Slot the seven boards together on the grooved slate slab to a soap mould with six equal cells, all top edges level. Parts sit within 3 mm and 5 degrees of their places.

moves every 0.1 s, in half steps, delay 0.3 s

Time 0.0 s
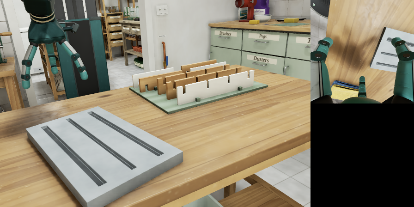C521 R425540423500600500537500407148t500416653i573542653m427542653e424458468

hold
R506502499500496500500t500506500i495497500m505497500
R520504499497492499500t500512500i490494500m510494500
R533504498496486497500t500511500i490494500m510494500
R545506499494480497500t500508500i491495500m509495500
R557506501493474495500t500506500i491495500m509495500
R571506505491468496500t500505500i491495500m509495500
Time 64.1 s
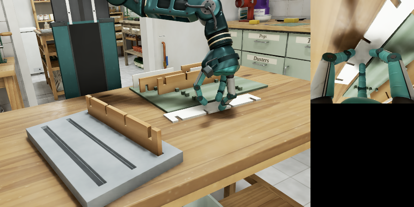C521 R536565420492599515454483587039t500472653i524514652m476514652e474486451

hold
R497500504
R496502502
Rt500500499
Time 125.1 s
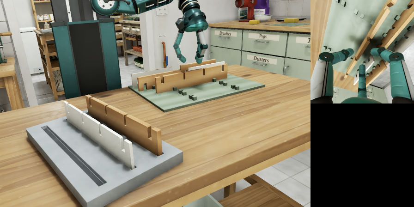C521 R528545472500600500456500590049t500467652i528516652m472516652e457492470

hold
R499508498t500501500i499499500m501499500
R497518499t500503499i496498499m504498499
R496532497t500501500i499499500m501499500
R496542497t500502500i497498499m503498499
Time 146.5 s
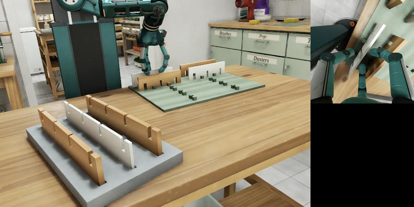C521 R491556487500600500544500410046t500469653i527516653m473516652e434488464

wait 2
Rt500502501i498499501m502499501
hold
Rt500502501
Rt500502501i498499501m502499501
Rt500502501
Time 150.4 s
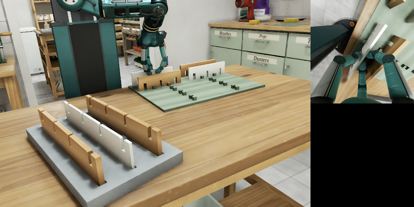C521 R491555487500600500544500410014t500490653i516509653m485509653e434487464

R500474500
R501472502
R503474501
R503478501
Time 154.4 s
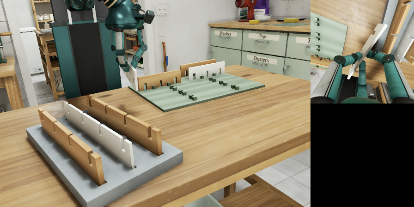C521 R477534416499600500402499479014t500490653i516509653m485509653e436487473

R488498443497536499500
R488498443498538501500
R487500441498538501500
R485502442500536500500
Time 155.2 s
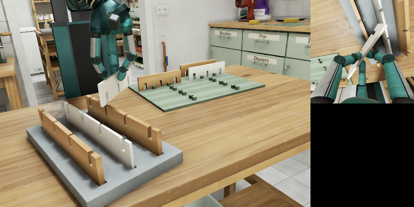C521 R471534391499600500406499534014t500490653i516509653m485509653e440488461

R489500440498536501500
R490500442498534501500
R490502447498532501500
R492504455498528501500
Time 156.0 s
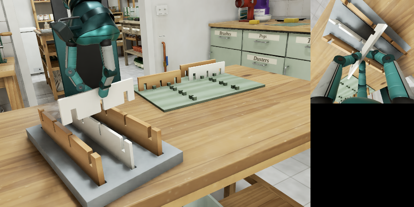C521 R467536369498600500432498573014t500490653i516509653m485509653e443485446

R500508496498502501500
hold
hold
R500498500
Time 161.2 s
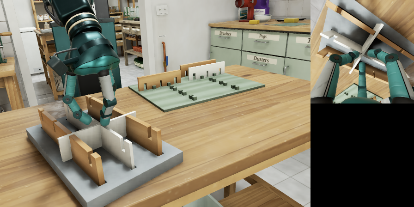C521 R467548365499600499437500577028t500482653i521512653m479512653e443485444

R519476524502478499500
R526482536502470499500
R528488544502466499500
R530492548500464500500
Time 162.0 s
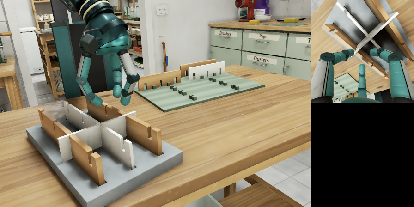C521 R475541377500600499415500553045t500469653i527516653m473516653e443486451

R533502546502464499500
R530502548502464499500
R528502548500464500500
R529502546500464500500
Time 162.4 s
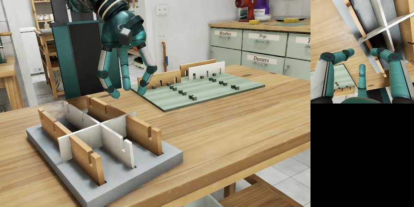C521 R481540387500600500404500528045t500469653i527516653m473516653e443487454

R529502546502462499500
R526504545502462499500
R524504546502464499500
R523504547502464499500
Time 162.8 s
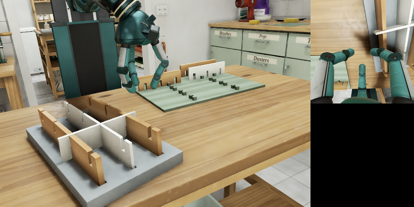C521 R488541397499600500400499501045t500469653i527516653m473516653e443487457

R521502548500464500500
R518504547500464500500
R518504547502464499500
R518504547502464499500
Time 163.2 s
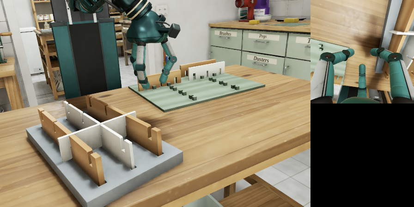C521 R493542407500600500404500474045t500469653i527516653m473516653e443487459

R516504548502462499500
R517504550500462500500
R516504551500464500500
R513504550503464501500
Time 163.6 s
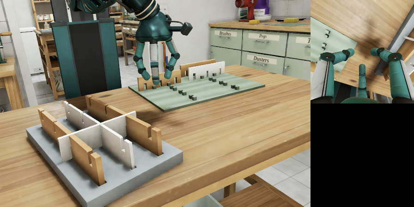C521 R497542417500600500414500449045t500469653i527516653m473516653e442488461

R512504548503464501500
R511504546500464500500
R510504544500464500500
R508504545502464499500
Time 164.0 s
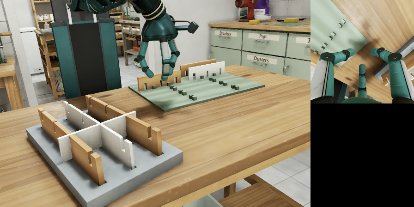C521 R500543428499600500431500427045t500469653i527516653m473516653e442488462

R505504547502464499500
R504504550502462499500
R504504550502462499500
R501506549500464500500
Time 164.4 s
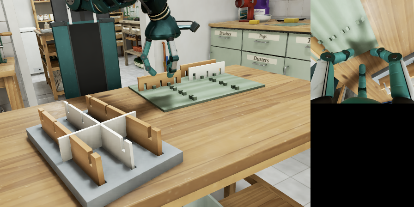C521 R502544437500600500453500412046t500469653i527516653m473516653e442488463

R499506550501464502500
R498506551503464501500
R496506552502464499500
R493508551502464499500
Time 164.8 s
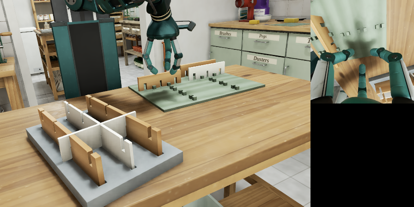C521 R502545448500600499479499402046t500469653i527516653m473516653e441488464

R494508548500462500500
R492510549500462500500
R492510549501464502500
R490508546503468501500
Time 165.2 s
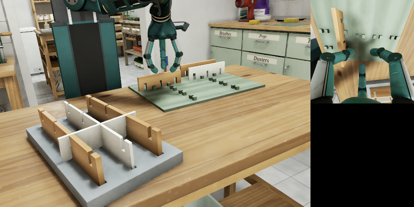C521 R501547459500600500506500400046t500469653i527516653m473516653e440488464

R490506537502472499500
R488506529502476499500
R490506524500480500500
R492506518501486502500
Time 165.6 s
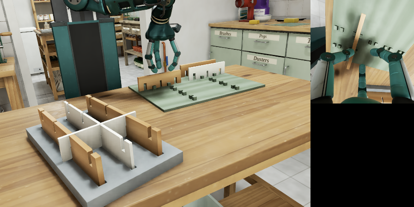C521 R499549469500600500531500405046t500469653i527516653m473516653e440488465

R493506513501490502500
R497504506
hold
hold
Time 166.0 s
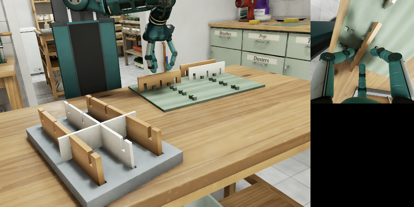C521 R497550474499600500543500410046t500469653i527516653m473516653e440488465

hold
R504504498
R505510497501500497500
R505518497
R504522498
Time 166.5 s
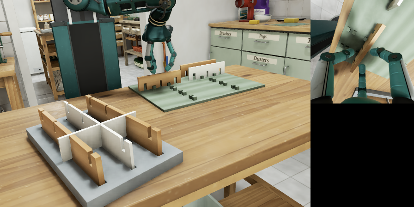C521 R497550474499600500545500411046t500469653i527516653m473516653e440488465

R504520498
R502516499
R502512499
hold
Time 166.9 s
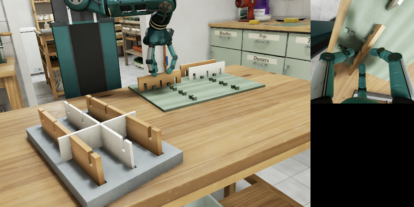C521 R498554474500600500545500411046t500469653i527516653m473516653e441488465

R500504500
hold
hold
hold
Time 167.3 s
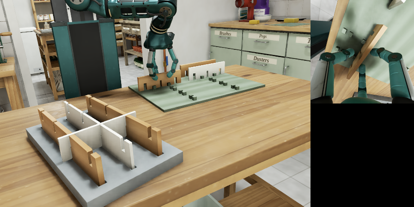C521 R498556473500600500545500411046t500469653i527516653m473516653e441488465

Rt500502501i498499500m502499500
hold
Rt500502501i498499500m502499500
Rt500502501i498499500m502499500
Rt500502501i497499500m502499500
Rt500502501m502499500
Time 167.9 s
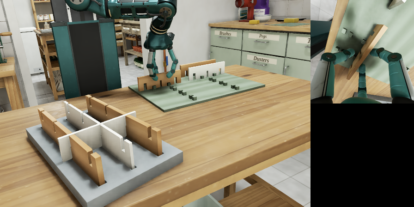C521 R498557473500600500545500411042t500471654i525515653m475515653e441488465

Rt500502501i498499500m502499500
Rt500502501
Rt500502501
Rt500502501
Rt500503500
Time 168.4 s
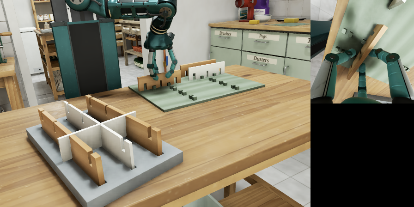C521 R498557473500600500545500411036t500474655i522513653m477513653e441488465

Rt500504500
Rt500504499
Rt500504499
Rt500505499
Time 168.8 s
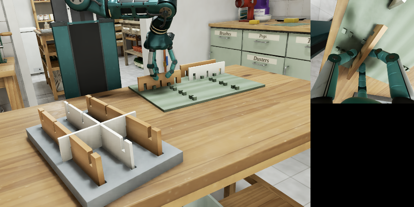C521 R498557473500600500545500411033t500477656i522513653m478513653e441488465

hold
Rt500504499
Rt500504499
Rt500504499
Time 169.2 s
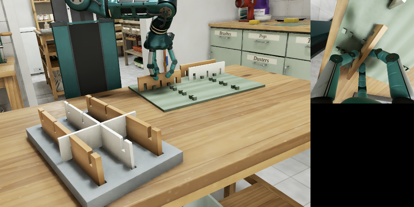C521 R498557473500600500545500411029t500483655i522513653m478513653e441488465

Rt500504499
Rt500504499
Rt500504499
Rt500504499
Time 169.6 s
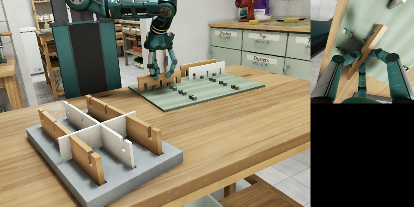C521 R498557473500600500545500411026t500487654i522513653m478513653e441488465

Rt500505498m501499500
Rt500506498i499499499
Rt500506497m502499499
Rt500507497
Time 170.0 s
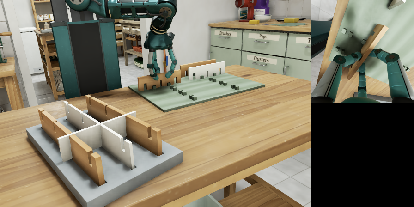C521 R498557474500600500545500411025t500489654i522513653m477513653e441488465

Ri498499499m503498499
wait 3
R499496498
R499492498
R499490498
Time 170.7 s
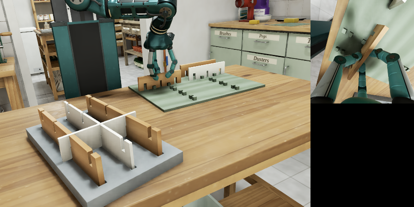C521 R498557474500600500545500411024t500490653i523513652m478513653e441488465

R500486500
R500482500
R500480500
R500480500
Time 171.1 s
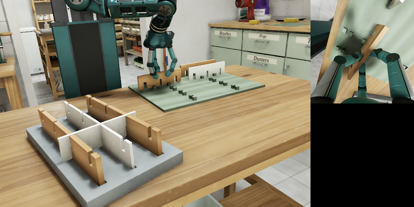C521 R498555473500600500545500410024t500490653i523513652m478513653e441488465

R500484500
R500492500
hold
hold
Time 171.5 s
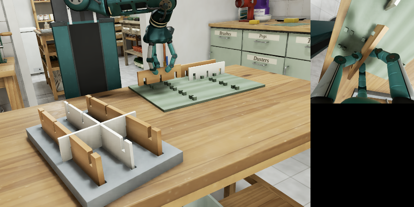C521 R498551473501600500545500410024t500490653i522513652m478513653e440488465

R502496492500508500500
R504492482498518501500
R505486470499526503500
R507484462501532502500
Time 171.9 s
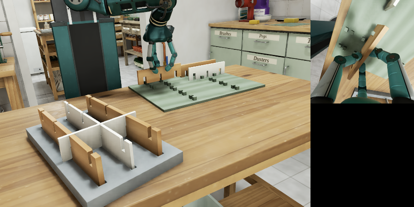C521 R498550473501600500543500410024t500490653i522513652m478513653e440488465

R509484457500538500500
R506486456499538498500
R504486457497538499500
R505488459498538501500
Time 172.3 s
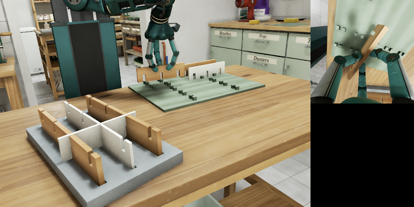C521 R500547465499600501521501402024t500490653i522513652m478513653e440488465

R506488456500536500500
R506488452500536500500
R503488451498538501500
R501490450498538501500
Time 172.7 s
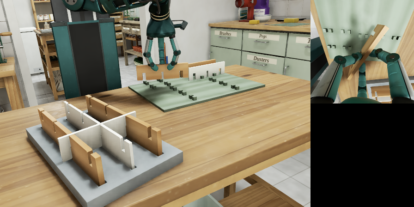C521 R501545456500600500493500400024t500490653i522513652m478513653e440488465

R499490451499536498500
R496488450499536498500
R498488449498538501500
R499488446498538501500
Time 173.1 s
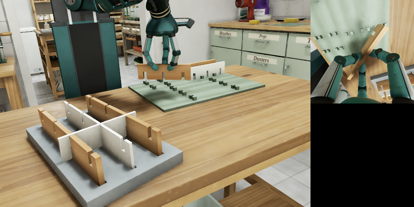C521 R501542445500600501466500406024t500490653i522513652m478513653e440488464

R499490446498536501500
R499490446500536500500
R497488447500538500500
R496488446497538499500
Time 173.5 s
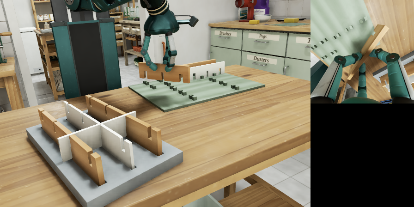C521 R501540434499600500442500419024t500490653i522513652m478513653e441488463

R494488446497536499500
R494488446498536501500
R493488445498538501500
R491490444500538500500
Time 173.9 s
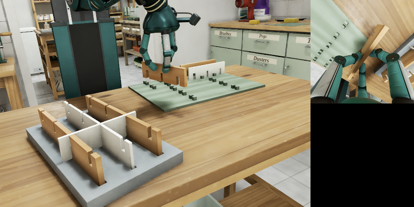C521 R500538423500600500422500437024t500490653i522513652m478513653e443487461

R491490444500538500500
R491492444498536501500
R490494442498536501500
R488496439498538501500
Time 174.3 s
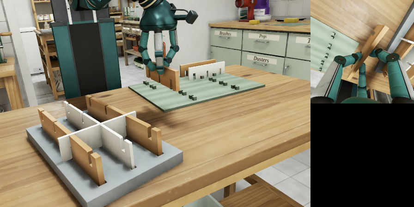C521 R498535411500600501408500462024t500490653i522513652m478513653e445487457

R484498440500538500500
R482498441500536500500
R482496441498536501500
R484496440498536501500
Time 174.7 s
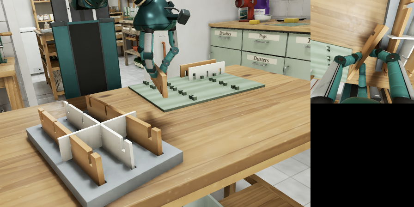C521 R496535398500600501401500488024t500490653i522513652m478513653e446486452

R486496440498536501500
R486496440498536501500
R486498440498536501500
R486498440498536501500
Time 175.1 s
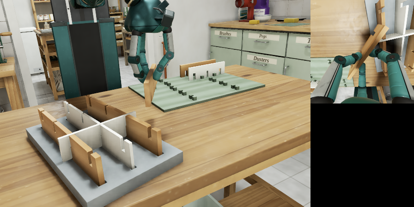C521 R492534385499600501401499515024t500490653i522513652m478513653e448485447

R483500443498534501500
R481498447500534500500
R479496443500534500500
R478496442498532501500
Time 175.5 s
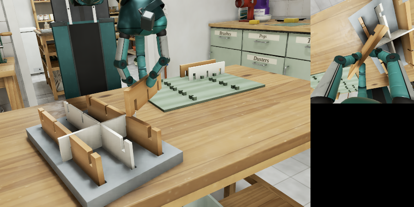C521 R489534373499600501408499540024t500490653i522513652m478513653e449483440

R478502442498532501500
R479506443498530501500
R480506450501528502500
R484508457501524502500
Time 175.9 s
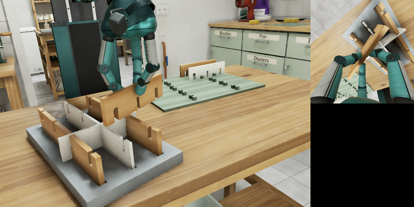C521 R485534361499600501421499561024t500490653i522513652m478513653e450481433

R487510464498518501500
R492512472498514501500
R495512482500510500500
R497512490
